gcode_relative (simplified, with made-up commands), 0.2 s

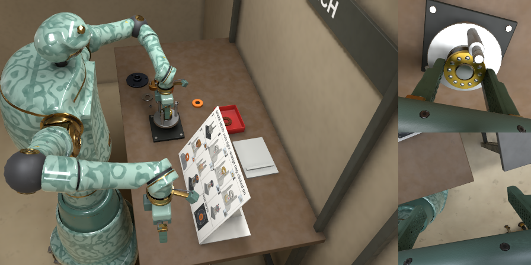R 330 -465 319, 1 0 -100, 0 -100 0, 110. L 380 178 106, -1 0 -100, 9 -100 0, 53. Base. Camera 322 -1011 1290, 12 66 -74, 99 -12 5

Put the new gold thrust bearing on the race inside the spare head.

T2 G91 G1 X-0.2 Y-0.6 Z-4.9 A0.0 B0.0 C0.0 S43.0
